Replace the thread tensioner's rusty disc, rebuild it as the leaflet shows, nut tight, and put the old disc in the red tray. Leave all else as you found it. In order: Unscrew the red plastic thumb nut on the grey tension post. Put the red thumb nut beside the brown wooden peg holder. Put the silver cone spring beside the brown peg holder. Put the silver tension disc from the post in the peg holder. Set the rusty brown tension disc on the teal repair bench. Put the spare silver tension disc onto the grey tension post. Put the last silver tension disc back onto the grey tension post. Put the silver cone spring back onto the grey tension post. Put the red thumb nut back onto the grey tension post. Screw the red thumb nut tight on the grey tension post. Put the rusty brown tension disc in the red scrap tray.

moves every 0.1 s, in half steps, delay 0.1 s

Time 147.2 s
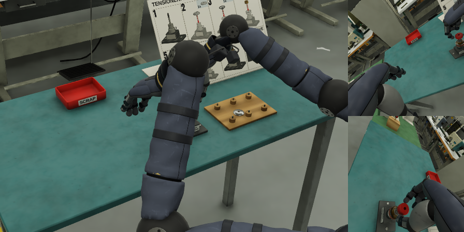C536 R515684534501600499400501492017t515524624i515569625m507543571r490540562l478540556e606668513 L493655468500600500567500425096t515512623i521394624m504394625r487393622l472396602e498666398

R500500500500502500500r500500502l500500502
R500500500500522500500m500500502r500500502l500500501
R502500499500548500500m500501502r500500502
R503500500500560500500
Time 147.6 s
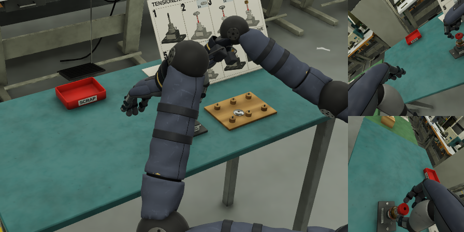C536 R515684534501600499400501504017t515524624i515569625m506543573r490540565l479539559e606669513 L493655468500600500567500425096t515512623i521394624m504394625r487393622l472396602e498666398

R501500502502560499500
R500500500502560499500
R499500498500560500500
R499500498500562500500
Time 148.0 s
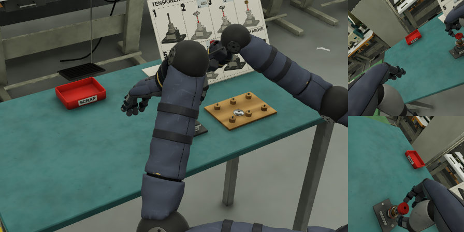C536 R516684534501600499412501548017t515524624i515569625m506544574r490540566l479539559e607673513 L493655468500600500567500425096t515512623i521394624m504394625r487393622l472396602e498666398

R499500498500562500500
R499498498502558499500
R500498500502536499500
R500498500500514500500
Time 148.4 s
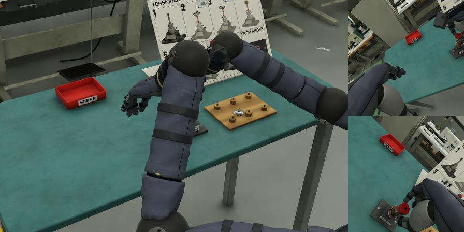C536 R515684533500600499441501581017t515524624i515569625m506544574r490540566l479539559e602672509 L493655468500600500567500425096t515512623i521394624m504394625r487393622l472396602e498666398

hold
hold
hold
R502500499
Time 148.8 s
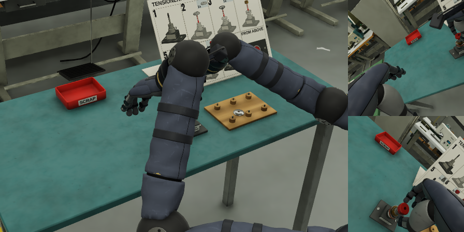C536 R515684534500600499444501583017t515524624i515569625m506544574r490540566l479539559e601671508 L493655468500600500566500425096t515512623i521394624m504394625r487393622l472396602e498666398

hold
hold
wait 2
Rt500505500i500495500
R500500500
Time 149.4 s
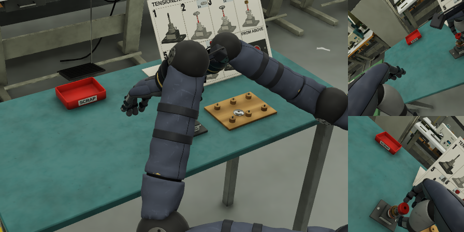C536 R515684534500600499443501582017t515524624i515569625m506544574r490540566l479539559e602671508 L493655468500600500567500425096t515512623i521394624m504394625r487393622l472396602e498666398

Ri500495500
Rt500501500i500498500
Rt500506498i501493498m500500499r500500499
Rt500511497i501489496m500500497r500500497l500500497
Rt501512497i502487496l501500497
Rt501512497m500500497r500500497
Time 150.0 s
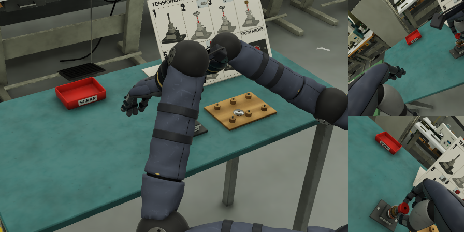C536 R515684534500600499443501582011t515529624i515565625m506544572r491540564l479539558e602671508 L493655468500600500567500425096t515512623i521394624m504394625r487393622l472396602e498666398

Rm500500497r500500497l501501498
Rm500500497l500500498
Rm500500497r500500497l500500498
Rm500500497l500500498
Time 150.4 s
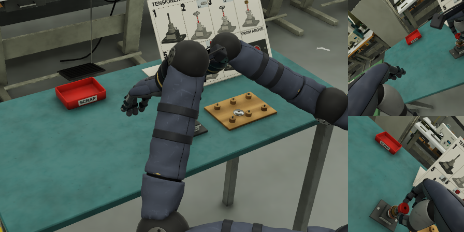C536 R515684534500600499443501582011t515529624i516565625m506544569r491540560l479540555e602671508 L493655468500600500567500425096t515512623i521394624m504394625r487393622l472396602e498666398

Rm500500497r499501497l500501498
hold
Rm500500497l500501498
hold
Rm500501498r500501499l500501499
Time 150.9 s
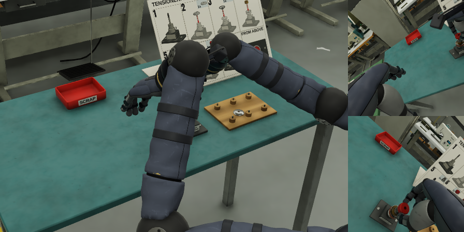C536 R515684534500600499443501582011t515529624i516565625m506544565r490541557l478541552e602671508 L493655468500600500567500425096t515512623i521394624m504394625r487393622l472396602e498666398

hold
R500498500500496500500
R500500500500476500500r500502499
R500500500500452500500
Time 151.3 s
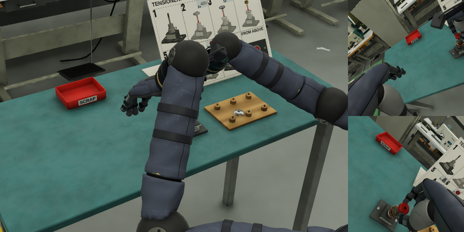C536 R515684534500600499440501580011t515529624i516564625m506545563r490542556l478542551e602671508 L493655468500600500567500425096t515512623i521394624m504394625r487393622l472396602e498666398

R500498500500442500500
R500498500500440500500
R500500500498438501500
R502500499498438501500
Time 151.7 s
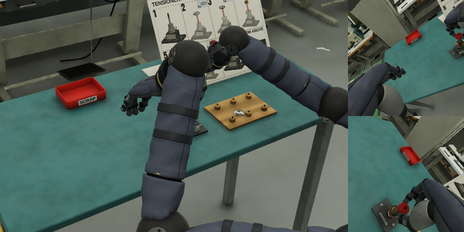C536 R515684534501600500412501547011t516529624i516564625m506545563r490543556l478542551e606673512 L493655468500600500566500425096t515512623i521394624m504394625r487393622l472396602e498666398

R501500502498440501500
R501498502500440500500
R500498500500442500500
R500500500500462503500
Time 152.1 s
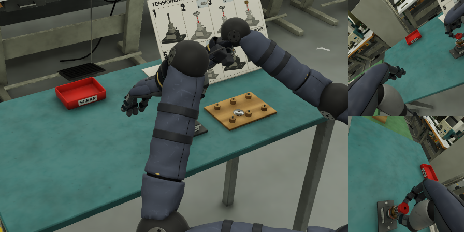C536 R515684534501600499400501503011t516529624i516564625m506545563r490543556l478542551e606671513 L493655468500600500567500425096t515512623i521394624m504394625r487393622l472396602e498666398

hold
R500500500500498500500
hold
hold
